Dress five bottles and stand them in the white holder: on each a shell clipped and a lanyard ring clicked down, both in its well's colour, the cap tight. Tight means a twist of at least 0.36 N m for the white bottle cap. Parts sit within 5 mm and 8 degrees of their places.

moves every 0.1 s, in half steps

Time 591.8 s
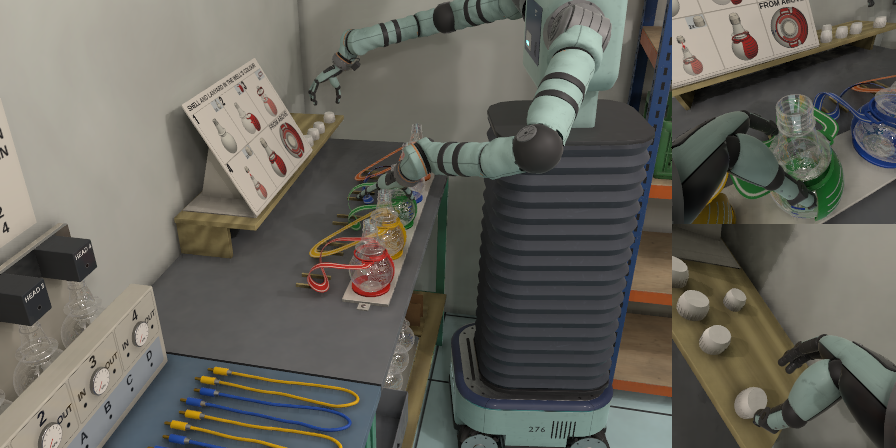C528 R490660755500600500400500502056t513505604i520574605m505574605e585602766 L533680618524583550595489472081t511499606i523420607m504371585e593619537

L504496500
L502492500
L502490500
hold
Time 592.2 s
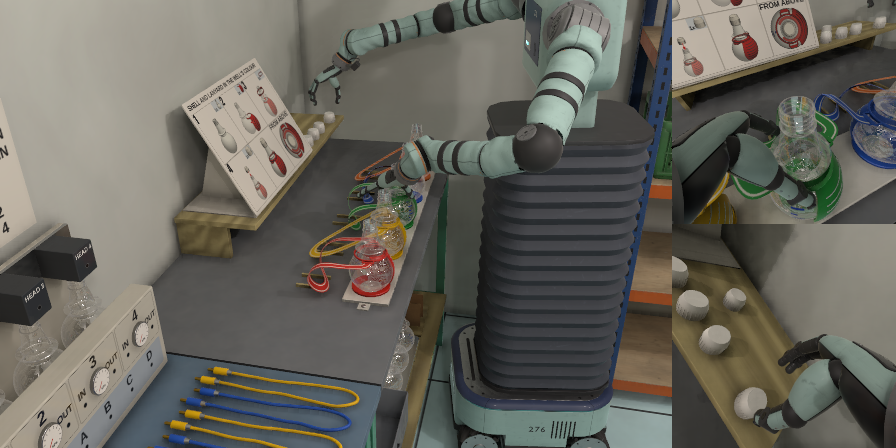C528 R490660755500600500400500502056t513505604i520574605m505574605e585602766 L533679618524583550595489472081t510499606i523420607m504371585e593619537

L502494498
hold
L502496500
hold
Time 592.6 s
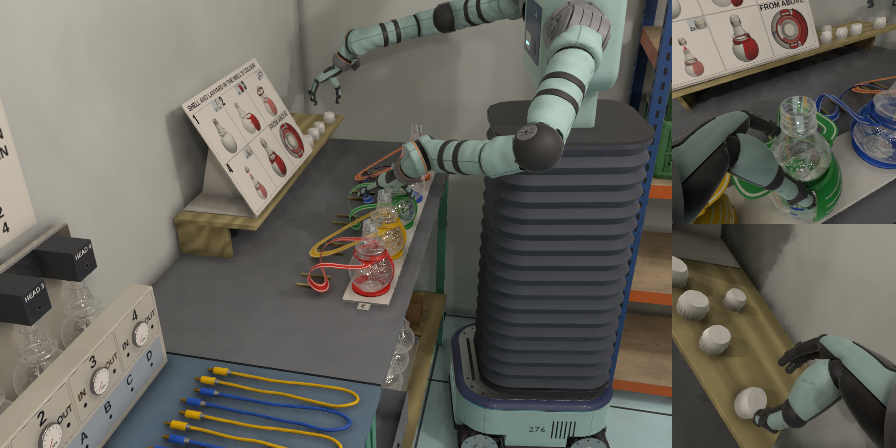C528 R490660755500600500400500502056t513505604i520574605m505574605e585602766 L533678618524583550595489472081t510499606i523420607m504371585e593619536

hold
L502500500
L502504500
L502504500
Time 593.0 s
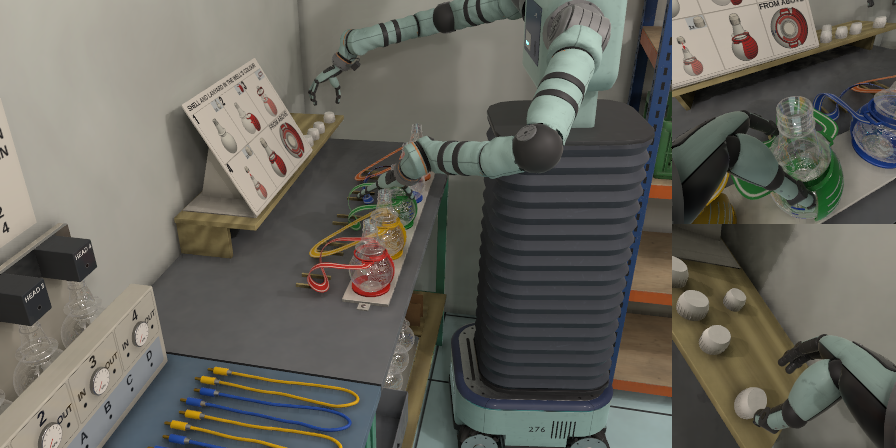C528 R490660755500600500400500502056t513505604i520574605m505574605e585602766 L533679618524583550595489472081t510499606i523420607m504371585e593619537

L502504500
hold
hold
hold
Lt504510498i499496499
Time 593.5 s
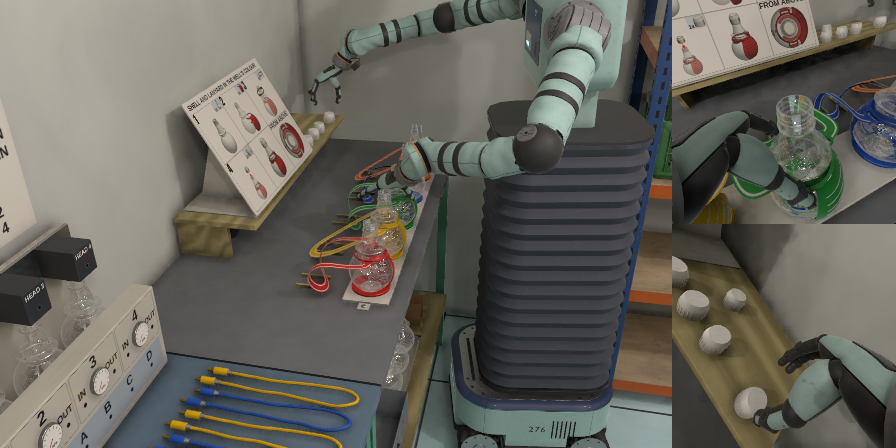C528 R490660755500600500400500502056t513505604i520574605m505574605e585602766 L533679618524583550595489472081t511499606i523420607m504371585e593619537

Li498494499
Lt503512497i498493498
Lt502506498
L502498498t500503499i498497499
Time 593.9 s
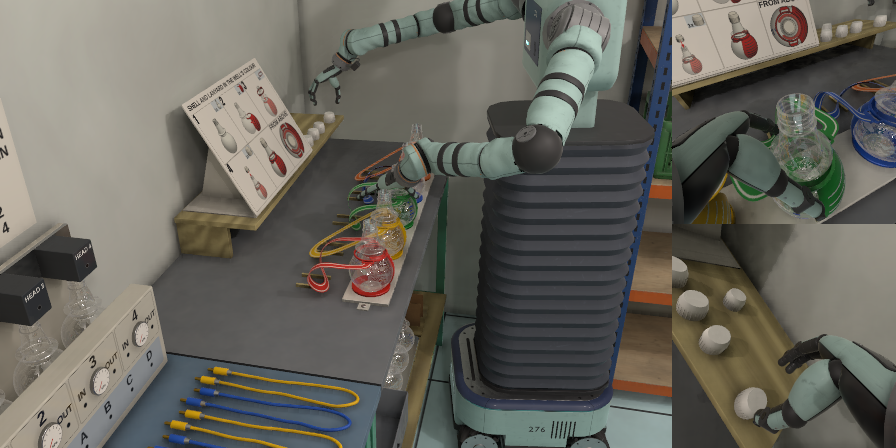C528 R490660755500600500400500502056t513505604i520574605m505574605e585602766 L533680618524583550595489472081t514509604i521415606m504371585e593620537

Lt499501500i498497499
Li498497499
Lt498501500i499496499
Li499497499
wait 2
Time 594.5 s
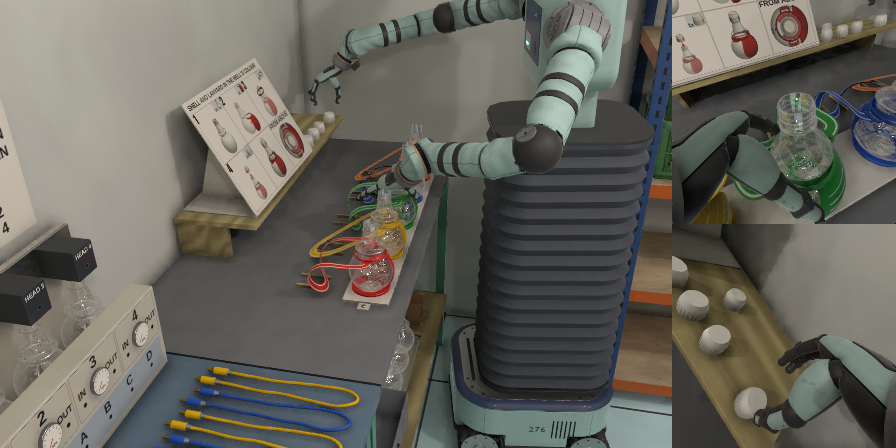C528 R490660755500600500400500502056t513505604i520574605m505574605e585602766 L533680618524583550595489472081t513512603i518409604m504371585e593619537

R504512500 L502482500
R506530500 L502466500
R506534500 L502450500
R506530502 L502436500
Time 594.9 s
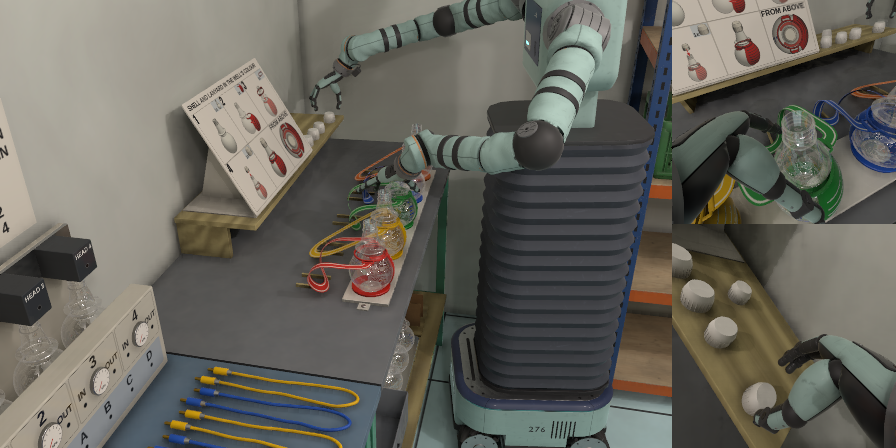C528 R490665755500600500400500502056t513505604i520574605m505574605e585605765 L533675618524583550595489472081t513512603i518409603m504371585e592616535

R506526502 L502426500
R506520500 L502422500
R504514500 L504432500
R502508500 L502446500
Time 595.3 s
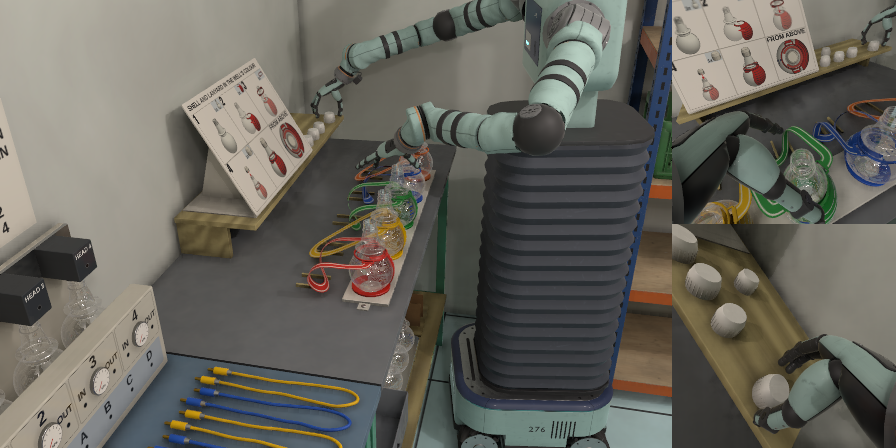C528 R491671755500600500400500502056t513505604i520574605m505574605e585608763 L533660618524584549596489472081t513512603i518409603m504371585e591607532

R502504500 L502468500
hold
hold
hold
hold
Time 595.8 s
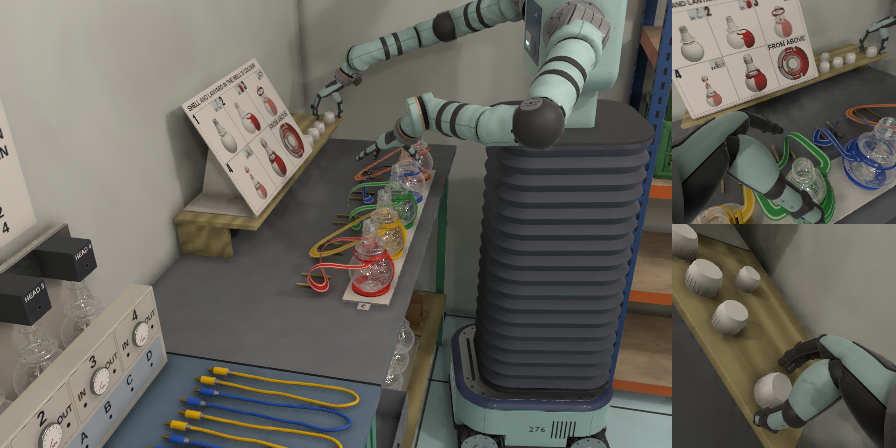C528 R491672756500600500400500502056t513505604i520574605m505574605e585608763 L533654618524583550595489472081t513512603i518409603m504371585e590605531

R504496498t500504500i500498500m500497500
Rt500507500i500496500m500495500
Ri500496500m500495500
Rt500506500i500495500m500495500
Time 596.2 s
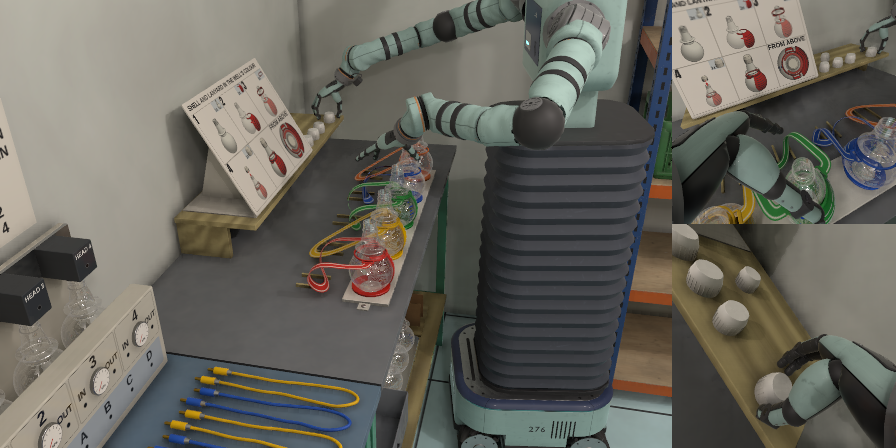C528 R491672755500600500400500502047t513510604i520570605m505569605e585608763 L533654618524583550595489472081t513512603i518409603m504371585e590605531

R502496500t500504500i500495500m500495500
Rt500504500i500495500m500495500
Rt500504500i500495500m500495500
Ri500495500m500495500
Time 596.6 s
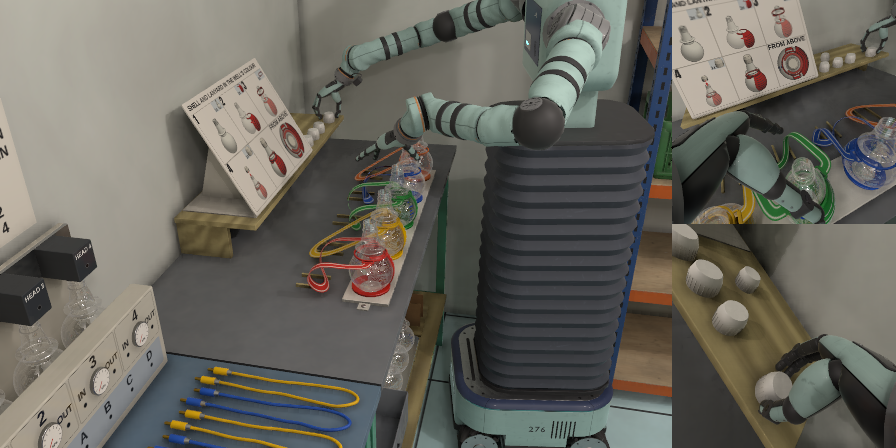C528 R491672755500600500400500502036t513515604i520564605m505563605e585608763 L533654618524583550595489472081t513512603i518409603m504371585e590605531

Rt500504500i500495500m500495500
Ri500495500m500495500
Rt500499500i500494500m501500500
Ri500494500m500501500
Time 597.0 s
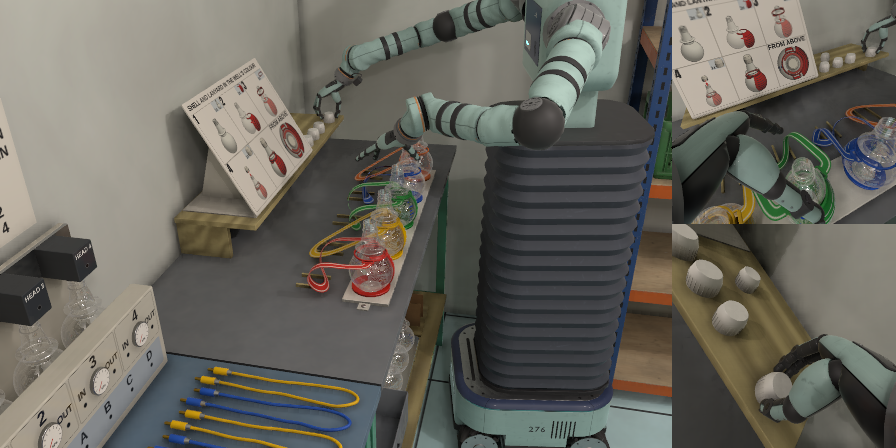C528 R491672755500600500400500502032t513515604i520559606m506561605e585608763 L533654618524583550595489472081t513512603i518409603m504371585e590605531

Rt500504499i500498499m500498499
Rt501513498i499497499m499494498
Rt501514498i499497499m500493498
Rm500495499 L504496504t500496502i502505502m501518514
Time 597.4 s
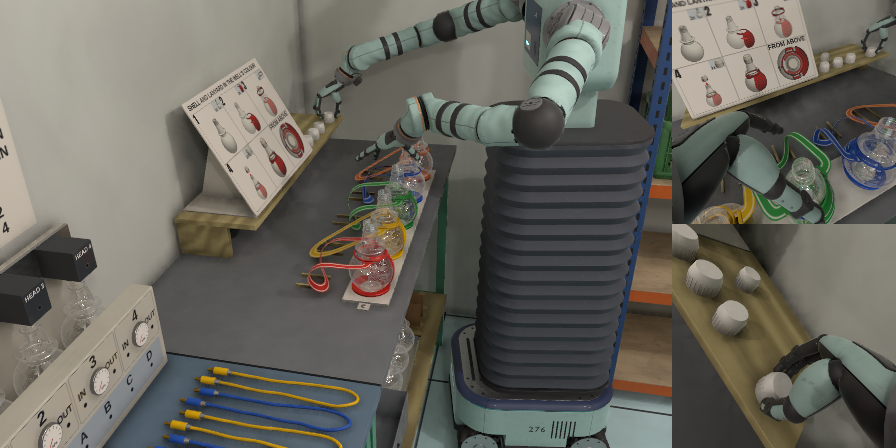C528 R491672755500600500400500502030t513517604i520559605m505560605e585608763 L533654618524583550595489472081t513512603i518409603m504371586e590605531

Rt501513498i499494499m500494499 L507498516504502500500t500494502i502507502m502545520
R502492500t501513497i499493498m500493498 L512500533506504500500m502542517
R502464500t501515497i499491498m500491498 L515500543506504500500t500492501i500505501
R504434498500496500500 L517500549506504502500i500505500
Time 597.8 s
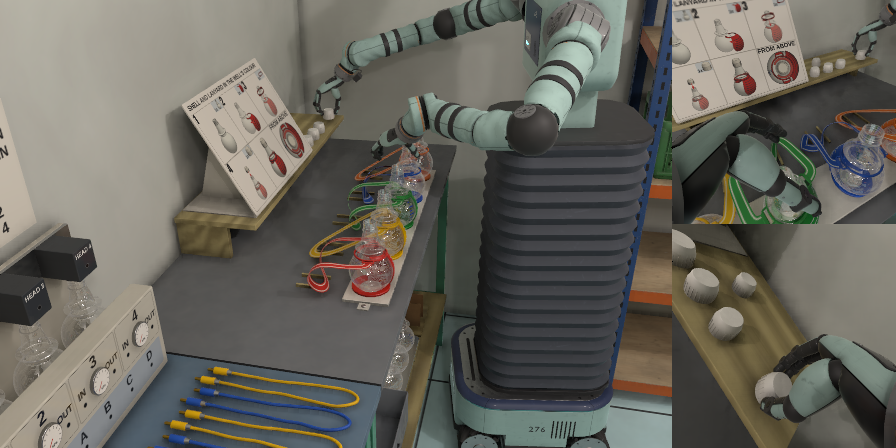C528 R491667755500600500400500501029t513518604i520558605m506559605e585607764 L535655626525581552595490469076t513504605i520417606m506414605e589609533

R513428489500478504500t501516496m499491497 L519500555508504502500m500505500
R524436475501458508500t501518496i499491498m499490497 L518500559508504501500m500505500
R539452458501446512500t502520495i499490497m499489496e530484532 L518498563508504501500
R552468445503440512500t502521494e538490530 L518498567508506501500t500497500i500501500m500501500
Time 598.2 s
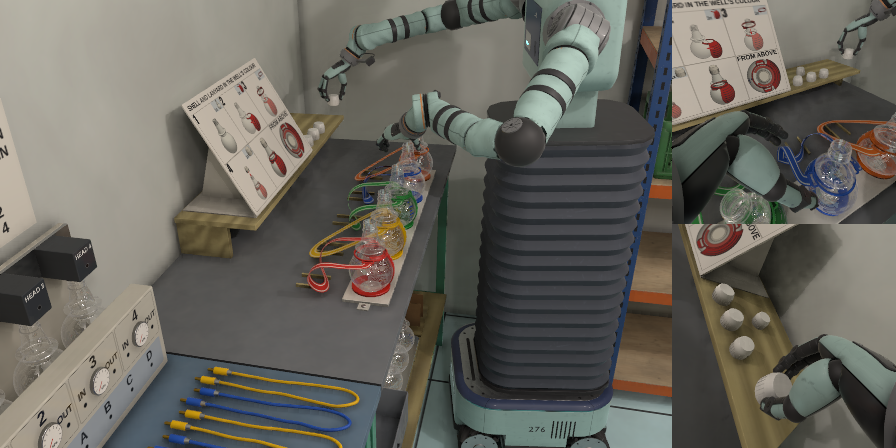C528 R496656750494600501404494474028t513517604i520557605m505559605e591601771 L539655638526579556594493466069t512501605i520420606m506419605e585617540

R560478438503436512500e538498526 L518500571508506501500t500500499i500500499m500501500
R564482432501436512500 L516500571510506501500i500500499
R569480428501436512500 L514500567510506503500t500502500i500499500
R571480428503436512500 L512500563510506503500
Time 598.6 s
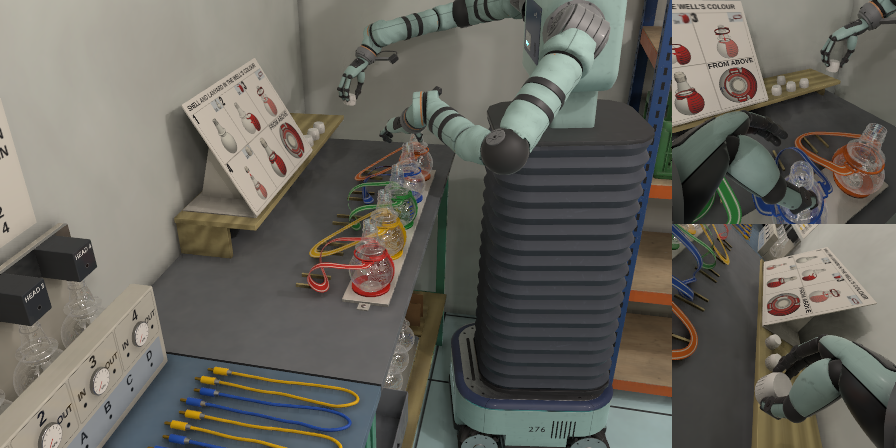C528 R511651734482598498432487428028t513518604i520557605m505559605e600601777 L542656656529574560592496460068t512501604i520420605m505420605e581625550

R573480428503436514500 L512502559512506503500
R575480429503436514500 L512504557512506503500
R577478429503436512500 L511506553510506503500
R576478431503436512500 L511506547512508503500
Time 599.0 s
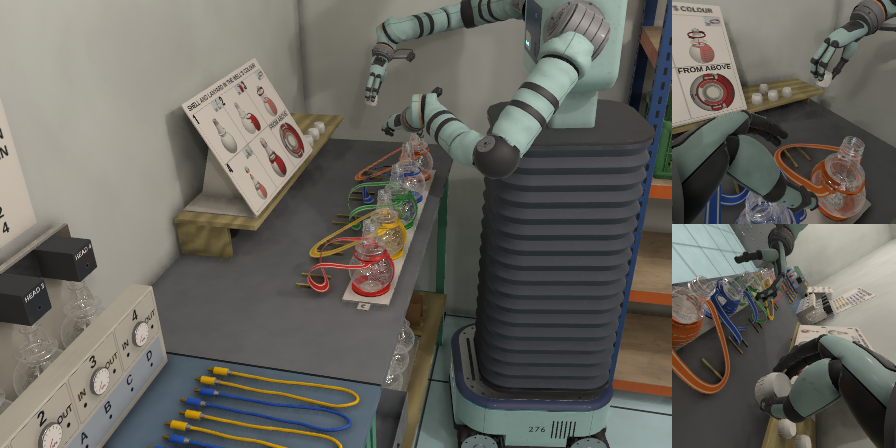C528 R527647718474596492475485404028t513518604i520557605m505559605e605602779 L544657668531570564589501455069t512501605i520420605m505420605e580632560

R574476435503436512500 L511510543512508503500
R574476437503438512500 L512512539510506503500
R574476441503438512500 L510514531510506505500
R573478446503438512500 L510516527510506505500
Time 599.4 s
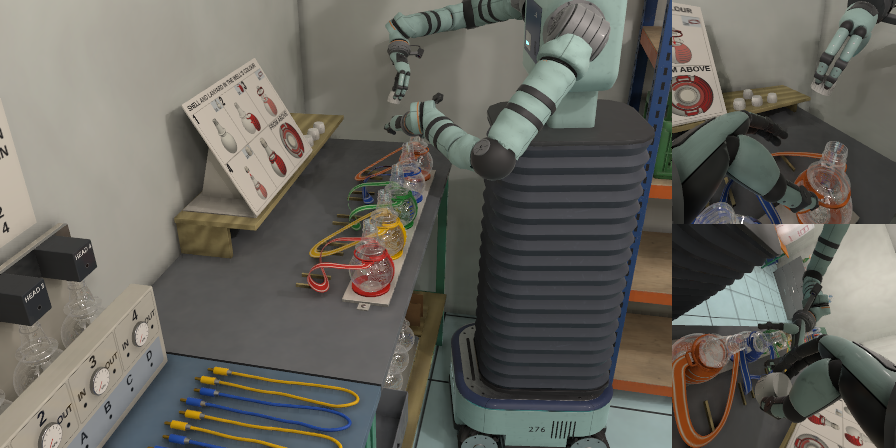C528 R543642705470594482522488403028t513518604i520557605m505559605e606603779 L547661677534565568587507451069t512501605i520420605m505420605e580636566

R567482452503440512500 L513516523508506502500
R561490460505444510500 L511514519
R550500469503450510500t501520494 L511512517
R540510476501456508500 L509512513
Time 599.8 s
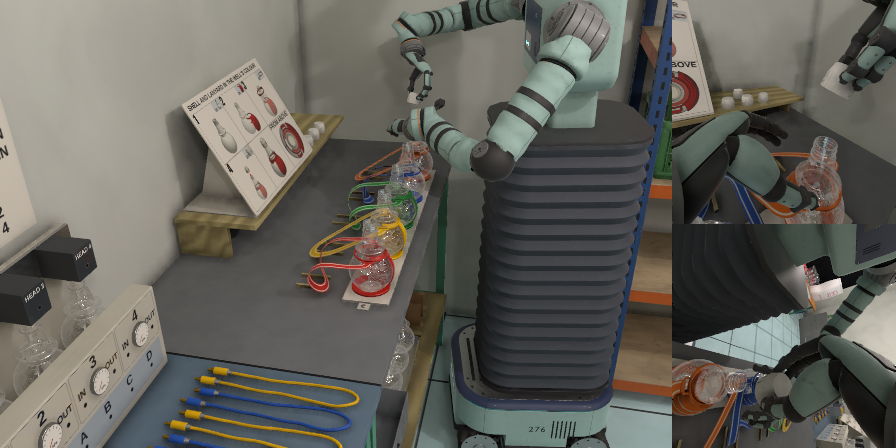C528 R555641697471592473559495420028t513518604i520557605m505559605e603604777 L549664682535564569586509449069t512501605i520420605m505420605e581638570

R527528486504466506500
R514542493502478504500
R508544497500490502500 L502498498
R504538498
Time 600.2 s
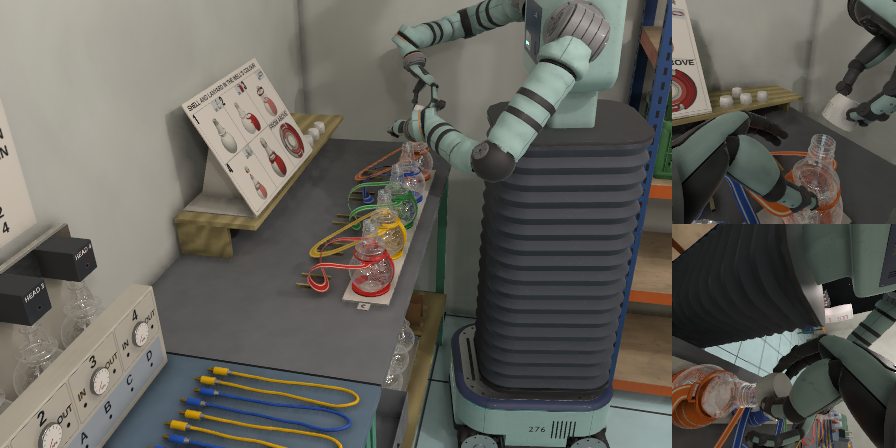C528 R558650696473591469570497429028t513518604i520557605m505559605e602609775 L549665682534564569586509449069t512501605i520420605m505420605e581639571

R502520498
R502504498 L502496498
hold
hold
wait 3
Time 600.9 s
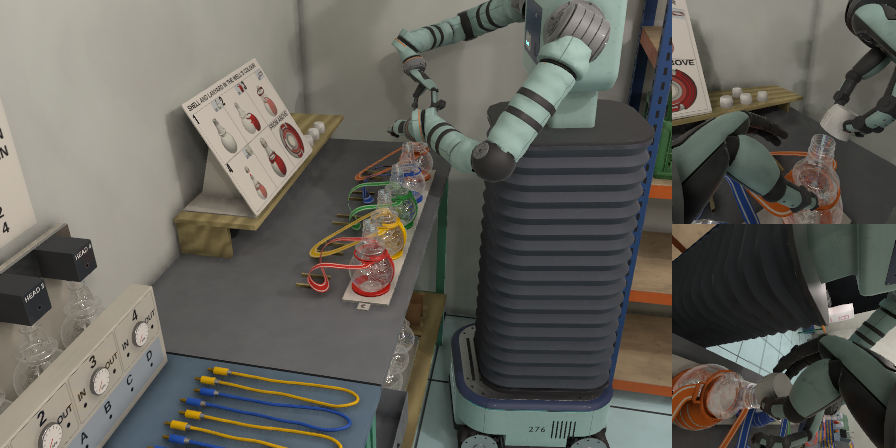C528 R558653696473591470570497429028t513518604i520557605m505559605e602611774 L549665682534564569586509449069t512501605i520420605m505420605e581639571

L500498496
hold
Rt500520495
hold
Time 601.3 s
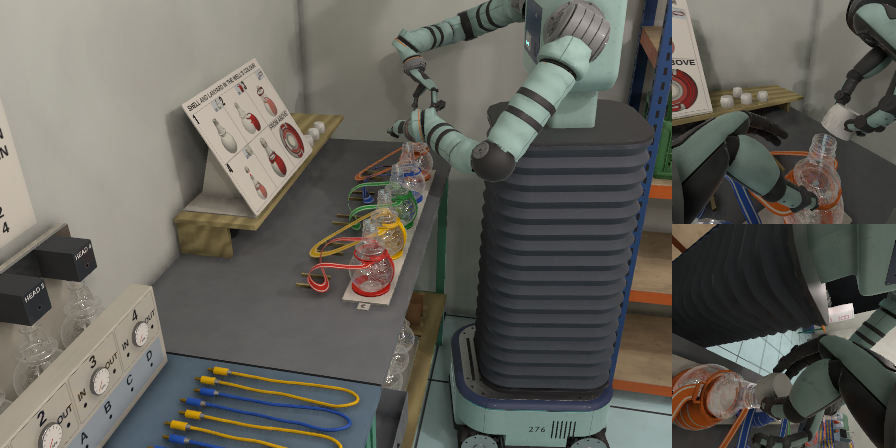C528 R558653696473591470570497429028t513518604i520557605m505559605e602611774 L549665682534564569586509449069t512501605i520420605m505420605e581639571

hold
R506498502
R508500502
R504506498
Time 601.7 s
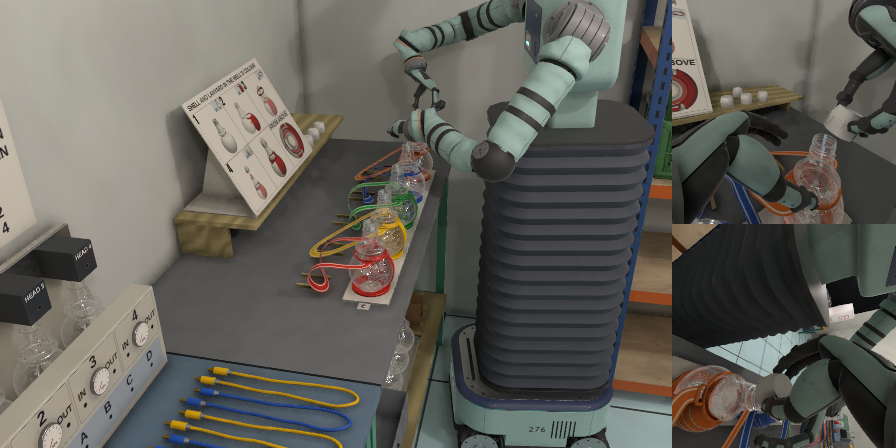C528 R559653696473591470570497429028t512518604i520557605m505559605e603611775 L549665682534564569586509449069t512501605i520420605m505420605e581639571

R498512494
R493508490
R491502485 L502498500
R489498483 L507506508
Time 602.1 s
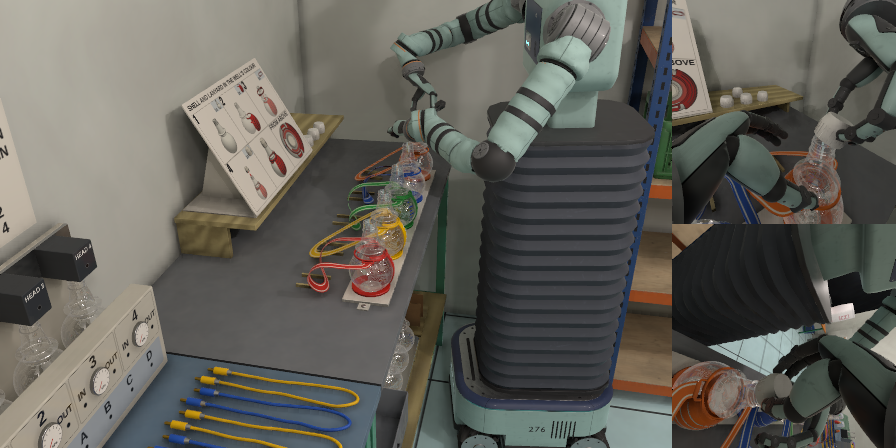C528 R557655694473591469570497429028t512518604i520557605m505559605e601613773 L549665682534564569586509449069t512501605i520420605m505420605e581639571

R489498485 L513514519
R495498490 L515516521
R498498496502500500500 L513516519
R498498494513500491500 L513514519
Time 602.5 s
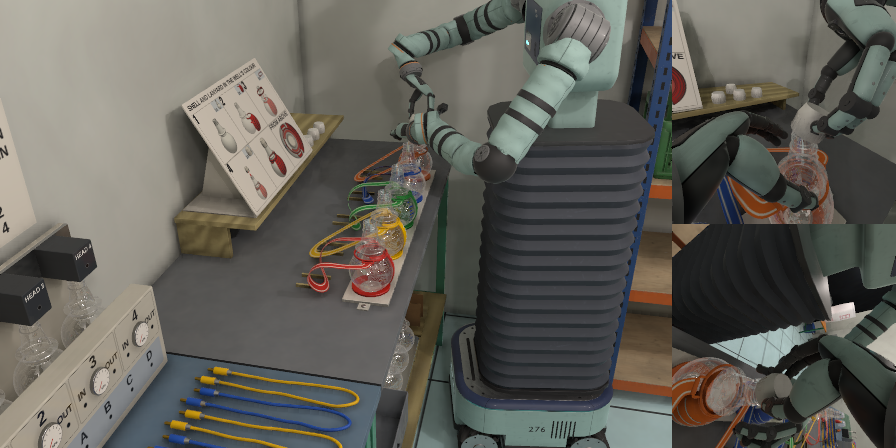C528 R555655692474592471570498429028t512518604i520557605m505559605e599613771 L551669687534565568586509449069t512501605i520420605m505420605e583642576

R495498492521500479500t502521495i498491498 L513516517
R493498490526500476500 L509516513
R493500492528500476500 L507518510
R495500492528500476500 L507516508
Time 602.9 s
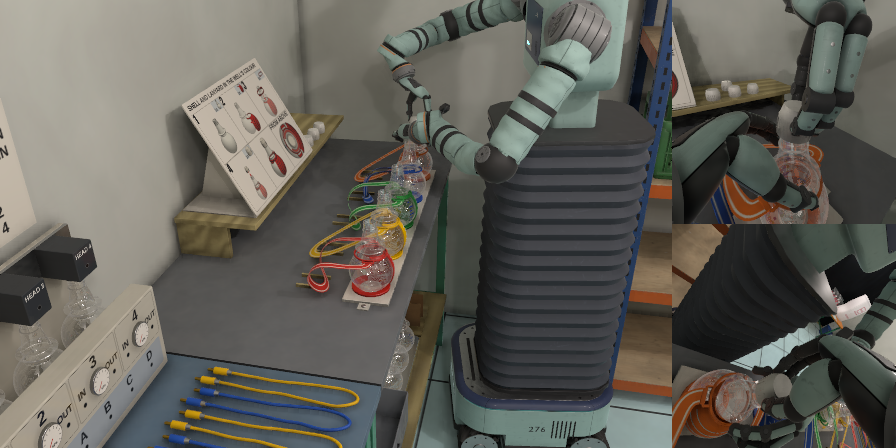C528 R554656691492599490570499428028t512518604i519557605m505559605e587608765 L553671690534567566586507449069t512501605i520420605m505420605e584643580

R496498496525500478500 L508514506
R502498502515500487500
R508500504
hold
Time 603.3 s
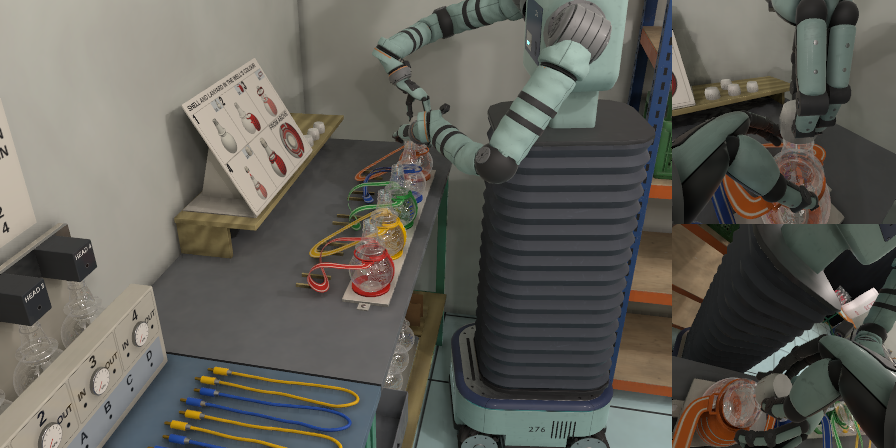C528 R555657692500600500570500428028t512518604i519557605m505559605e582605762 L553672690533568565586507449069t512501605i520420605m505420605e585644581

R502498502
L506506502
hold
hold
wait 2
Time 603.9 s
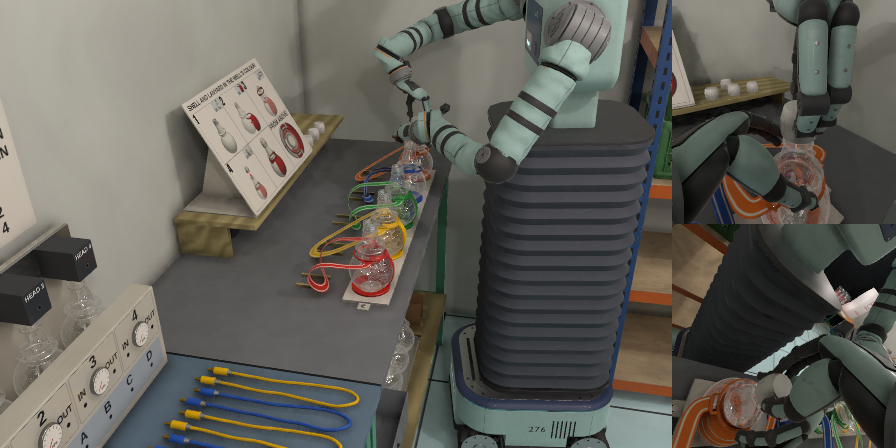C528 R555657692500600499570500428028t512518604i519557605m505559605e582605762 L553672690533568565586507449069t512501605i520420605m505420605e585644581

hold
hold
L504500498506500498500
L502494496502498500500
R500496498t503521494 L504492498506490500500
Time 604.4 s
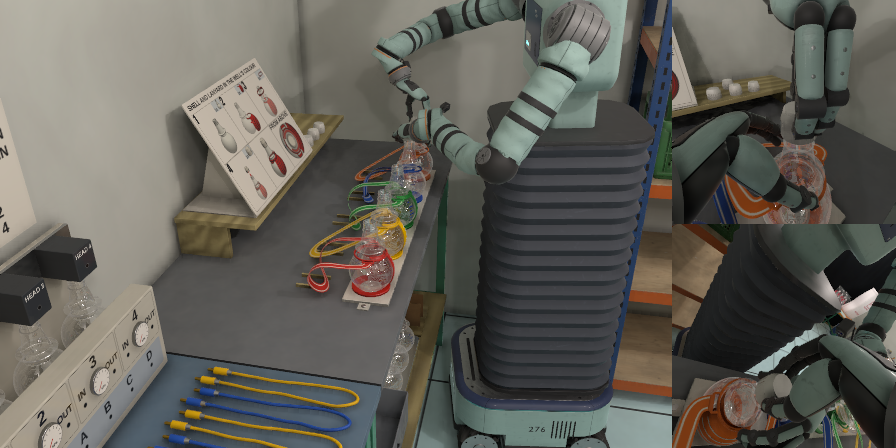C528 R555657692500600499570499428028t512518604i519557605m505559605e582605762 L552672690531570565587507451069t512501605i520420605m505420605e585645581

L506496498510480499500
L510500501510476499500
L510504501510476501500
L508504501512474501500
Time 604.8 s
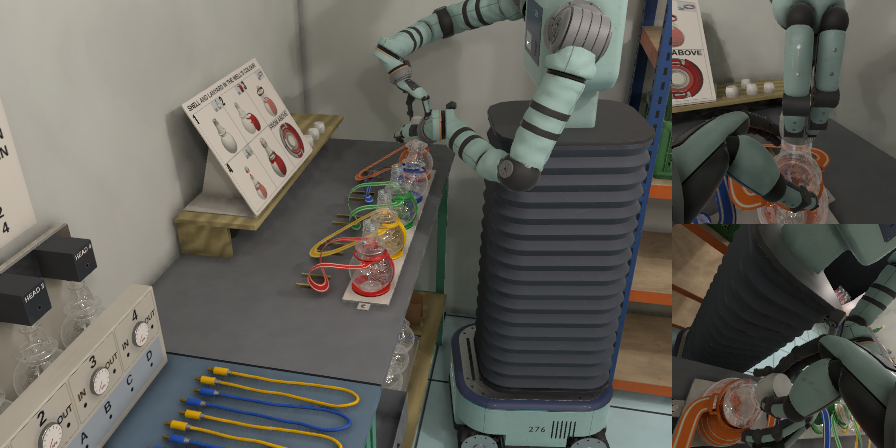C528 R555657692500600499570500428028t513518604i519557605m505559605e582605762 L554671690519567572594508467069t513501605i520420605m505420605e599652585

L506506500510476499500
L502506500508486499500
R500498498 L502504498504494500500
L502502498
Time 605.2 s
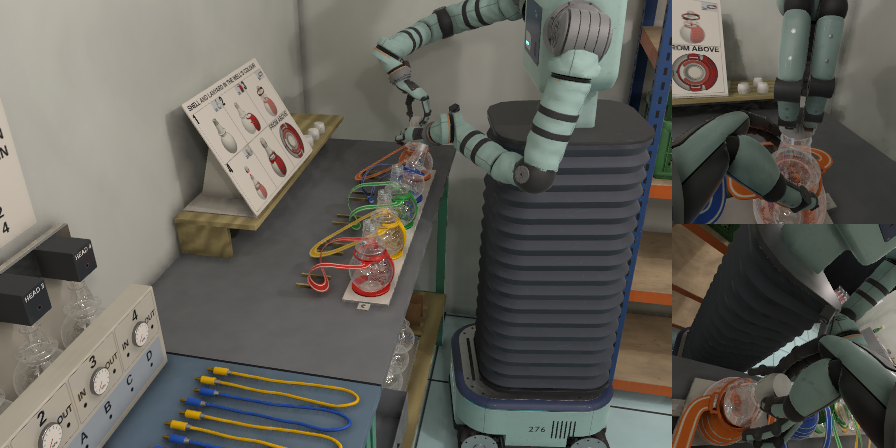C528 R555657692500600499570499428028t513518604i519557605m505559605e582605762 L554673691513565575597508476069t513501605i520420605m505420605e609655589

hold
hold
hold
hold
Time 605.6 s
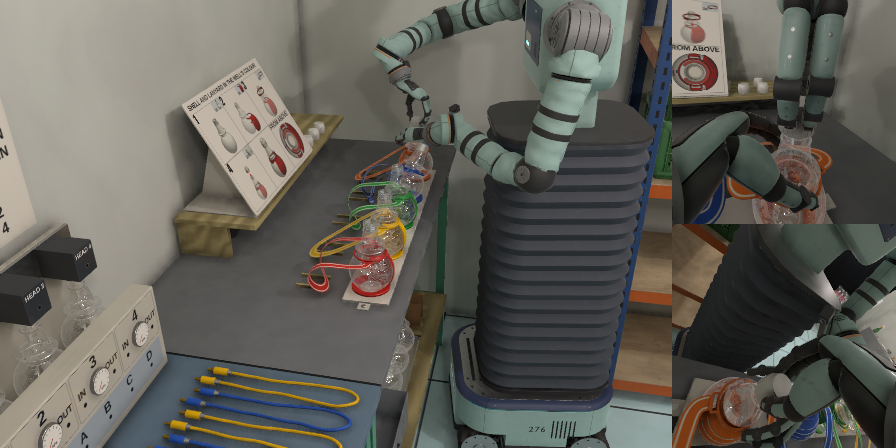C528 R555657692500600499570500428028t513518604i519557605m505559605e582605762 L554673691513564576597508477069t513501605i520420605m505420605e609655589

Rt501520494m501489495
Lt500498500i500503500m500503500
R502500498t501522494m500488495 Lt500496500i500505500m500505500
Lt500496500
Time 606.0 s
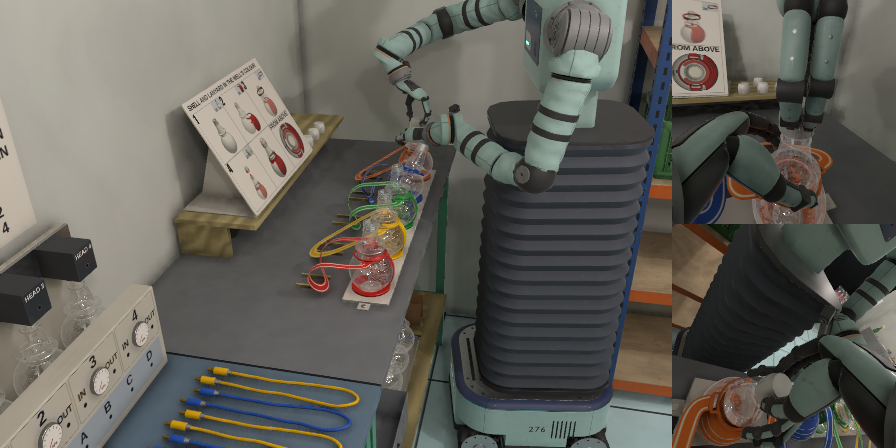C528 R555657692500600499570500428028t513518604i519557605m505559605e582605762 L554673691513564576597508477063t513499605i520423605m505423605e609655589

R502502498 Lt500496500i500505500m500505500
R502502498 Lt500496500i500505500m500505500
R502504498 Lt500496500i500505500m500505500
R502504498500508500500 Lt500501500i500505500m500499500
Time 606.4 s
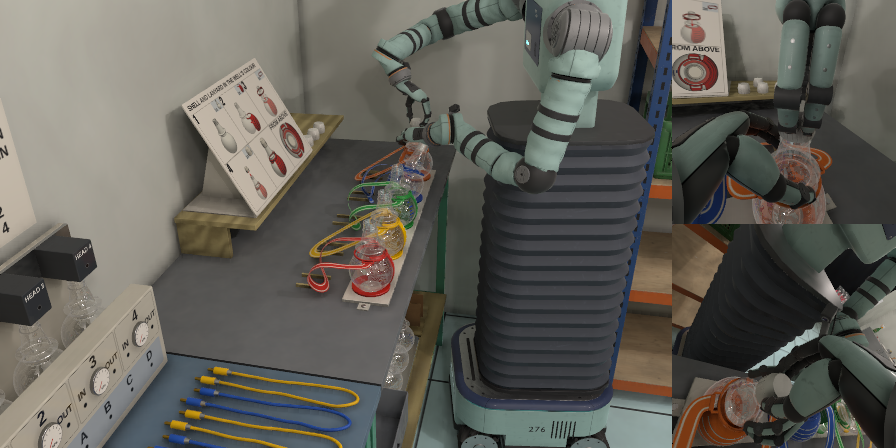C528 R555658692500600499569499428028t512518604i519557605m505559605e582606762 L554673691513564576597509477056t513496605i520429605m506426606e609655589

R502502498502544500500 Li500505500m500499500
R502504498502584500500 Li500505500
R504504500500602500500 Li500505500
R504504500500606502500 Li500505500
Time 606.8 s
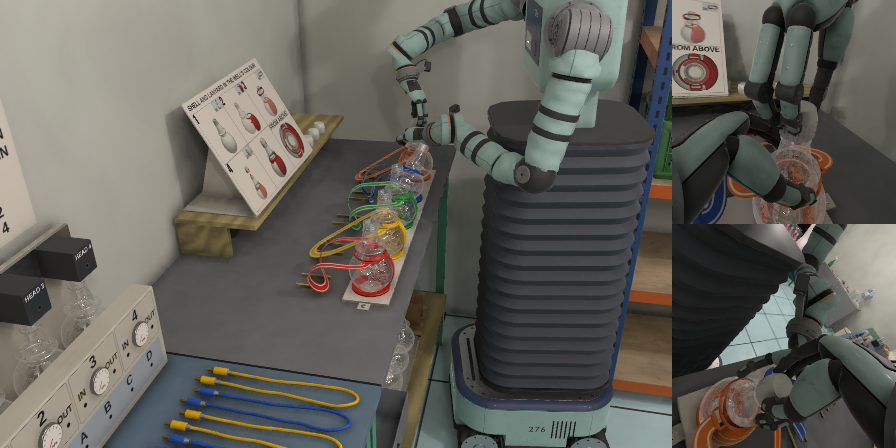C528 R555658692500600501514501401028t512518604i519557605m505559605e591606769 L554673691513564576597509477055t513498605i520435605m506425605e609655589

R502504498500606502500 Li500505500
R502504498498606502500 Lt500496500i500502500m500502500
R502504498498604500500e544536509 Lt500487500i499506499m500506499
R502506496500604500500 Lt501479498i499509498m500510498
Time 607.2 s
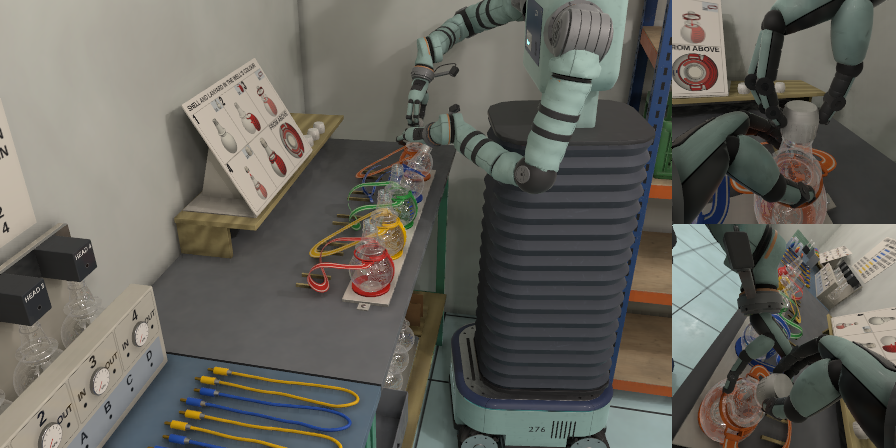C528 R555658691501600500439501421027t511518604i519557605m505559604e602608775 L554673691513564576597508477050t513494605i520436605m506427605e609655589

R502506496500606502500 Lt501478498i499510498m499511498
R500504498500606502500 Lt500479496i499513497m499513498
R500504498502608502500t505522494 Lt500479496i499513497
R500504498502600502500
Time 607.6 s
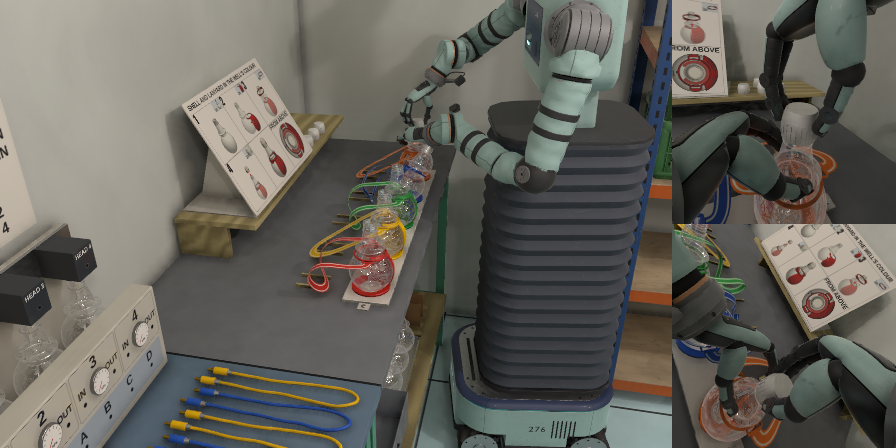C528 R555658691500600500402500480027t511518604i519557605m505559604e603625765 L554673691513564576597509476043t514490605i520439605m506431605e609655589

R500502496502560502500
R502502496502520500500
R502504500502504500500
hold
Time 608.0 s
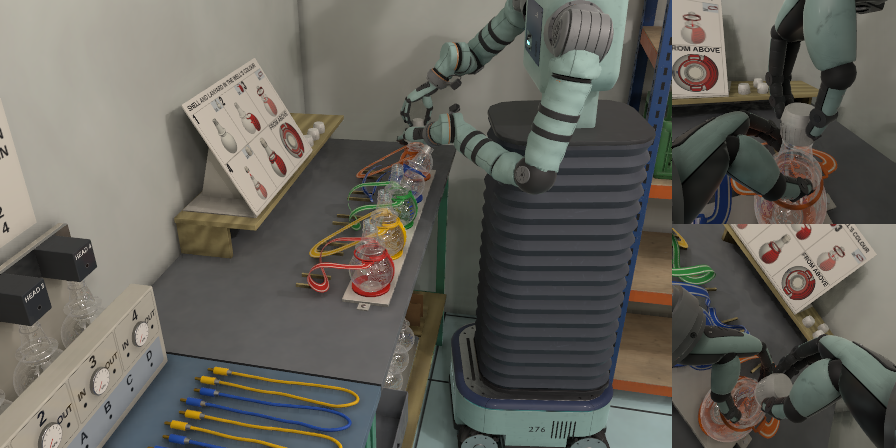C528 R554658691499600500400499507027t512518604i519557605m505559604e602633758 L554673691513564576597509476042t514490605i520439605m506431605e609655589

hold
R500498498500500500500
hold
hold
R502498500
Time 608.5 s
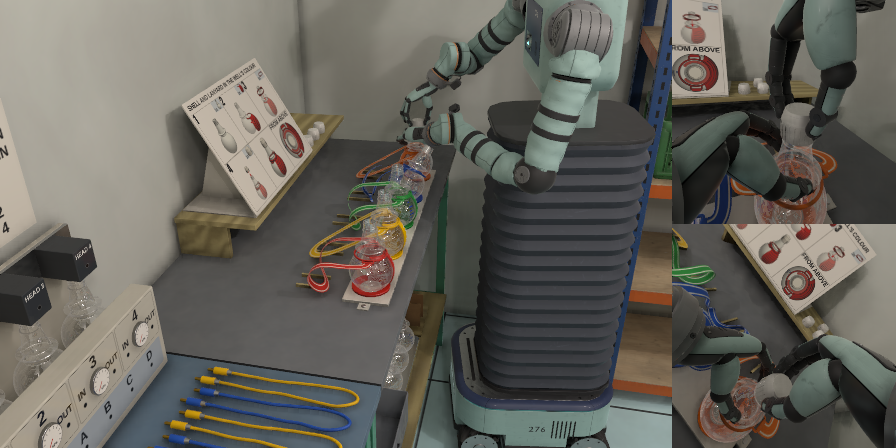C528 R554658691499600500400499507028t512518604i519557605m505559604e602633758 L554673691513564576597508477042t514490605i520439605m506431605e609655589

hold
hold
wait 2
Rt504521494m500489497
R502500498500498500500t502510498i499496499m500495499
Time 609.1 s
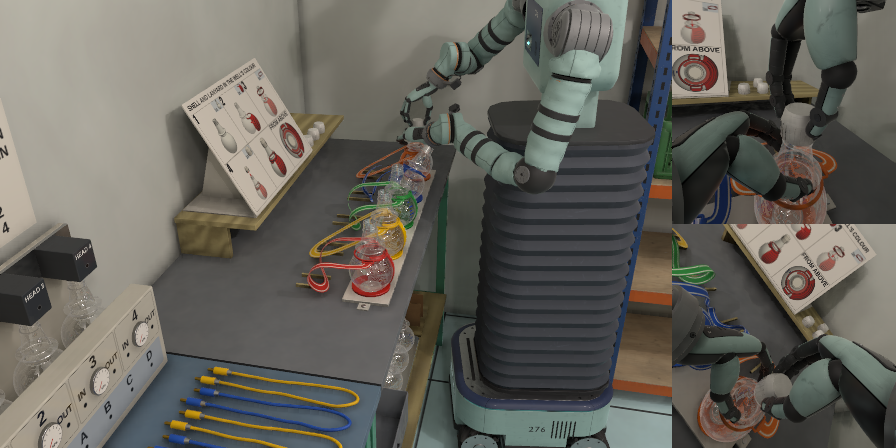C528 R554658691499600500400499507028t512518604i519557605m505559605e602633758 L554673691513564576597508476042t514490605i520439605m506431605e609655589

R504504498t499500500i500501500m500500499
Rt500499500m500501500
Rt500498500i500502500m500502500
Rt500498500i500502500m500502500
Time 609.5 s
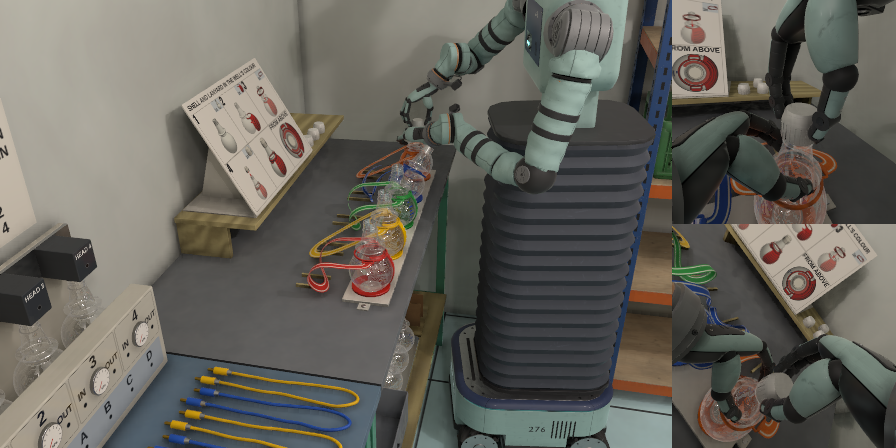C528 R554659691499600500400499506032t512515604i520559605m505561605e603633758 L554673691513564576597509477042t514490605i520439605m506431605e609655589

R502500498500494498500t500497500i500503500m500503500
R500498500500464498500t500493500i500511500m500509500
R500498502500430500500t501494500i500509500m500509501
R502496502500414500500t501496500m500505501
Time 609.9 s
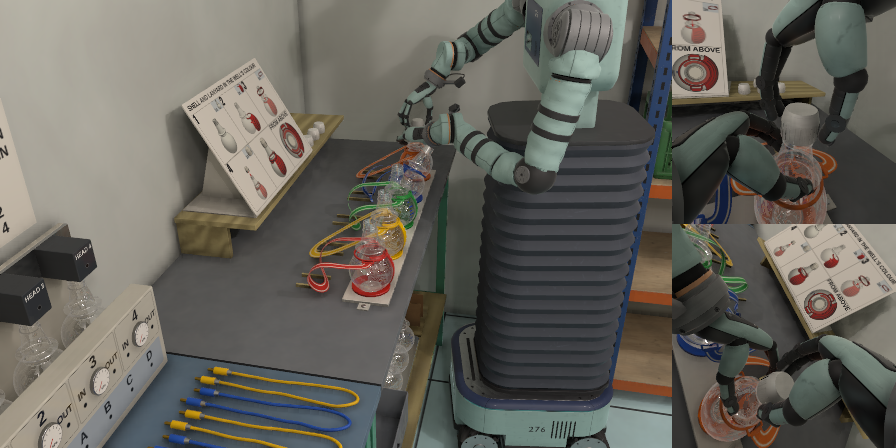C528 R554659691500600501402500479045t512510604i520567606m505568605e603625766 L554673691513564576597508477042t515490605i520439605m506431605e609656589

R502496502500410500500
R502496500498410500500
R500496498498410500500
R500494498498410500500
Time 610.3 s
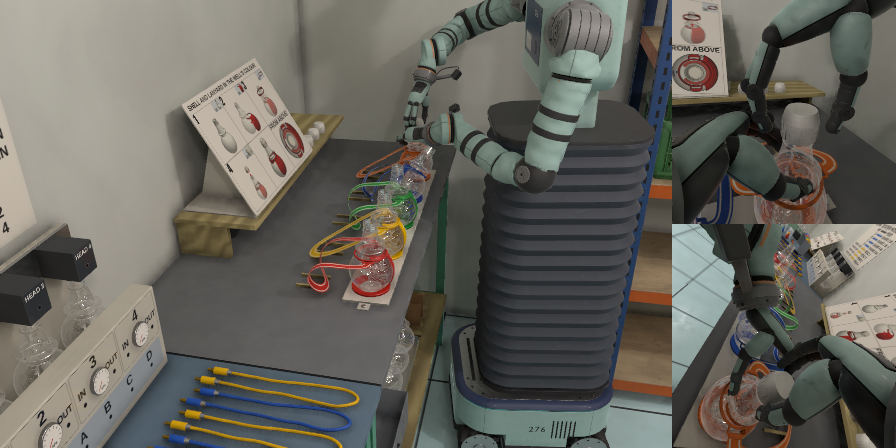C528 R555660692500600502445501416048t513509604i520569605m505569606e602610775 L554673691513564576597508477042t515490605i520439605m506431605e609655589

R500494500496410498500
R498494500498412498500e463476488
R500494498498410500500
R502494496498410500500
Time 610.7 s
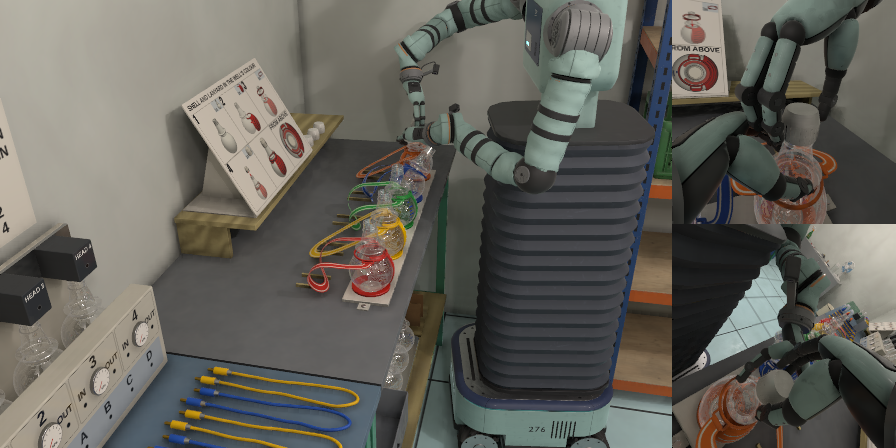C528 R555659692499600500511500401048t513509604i520569605m505569606e594603773 L554673691513564576597508477042t515490605i520439605m506431605e609656589

R500494496500410498500
R500496496500408498500
R502496496500414500500
R502494498500448500500
